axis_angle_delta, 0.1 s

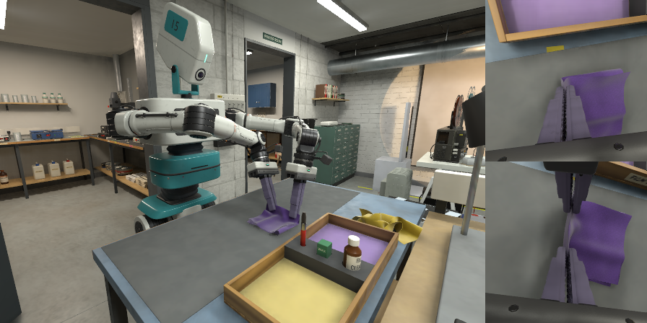R 421 108 33, 46 -16 -88, 0 -98 18, 4. L 507 109 33, 0 -26 -97, -1 -97 26, 3. Base. Camera 892 -532 364, -68 70 -20, 72 70 -1

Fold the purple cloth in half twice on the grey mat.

right position: 0.0 -0.1 -0.2; rotation: 0.26 0.95 0.17 0.2; gripper: 0.5
left position: 0.0 0.0 0.0; gripper: 0.4
base: 0.0 0.0 0.0
